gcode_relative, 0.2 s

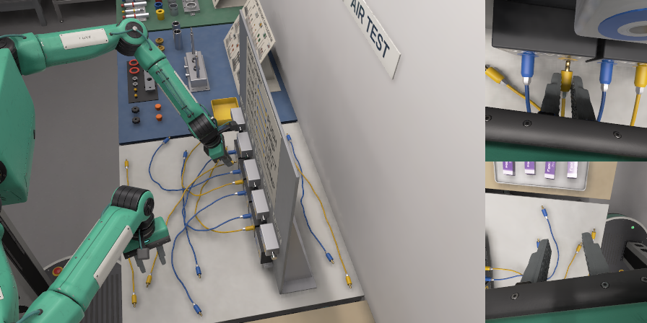R 433 -349 333, 5 -16 -99, -97 -25 -1, 40. L 709 168 68, 42 -4 -91, -8 -100 0, 14. Base. Camera 540 -935 1355, 13 64 -76, 98 -19 0

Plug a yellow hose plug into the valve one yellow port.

T2 G91 G1 X1.9 Y-0.2 Z-0.1 A0.0 B0.0 C0.0 S0.0
